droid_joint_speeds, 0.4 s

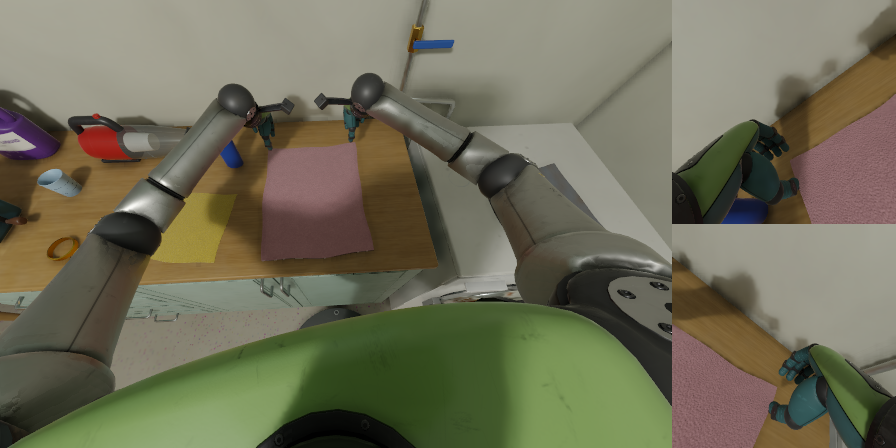R joints 57 33 -58 87 31 -76 53, 666 -183 937, 2 0 -100, 99 -12 2, 41, tips 15 19 124, 21 75 126, 4 75 125, -12 76 122, -27 78 109. L joints 58 17 -56 74 30 -72 38, 692 65 932, 1 0 -100, -99 13 -1, 41, tips 15 -19 124, 21 -75 125, 4 -75 125, -12 -76 122, -27 -78 109. Camera 112 -14 1431, 44 -10 -89, -22 -98 0

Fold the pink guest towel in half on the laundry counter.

[-0.13, -0.01, -0.02, -0.03, -0.10, 0.12, 0.07, 0.57, 0.000, 0.000, 0.000, 0.000, 0.000, 0.000, 0.000, 0.000, 0.000, 0.000, 0.000, 0.000, 0.000, 0.000, 0.000, -0.10, -0.02, -0.03, -0.08, -0.06, 0.15, -0.01, 0.57, 0.000, 0.000, 0.000, 0.000, 0.000, 0.000, 0.000, 0.000, 0.000, 0.000, 0.000, 0.000, 0.000, 0.000, 0.000]
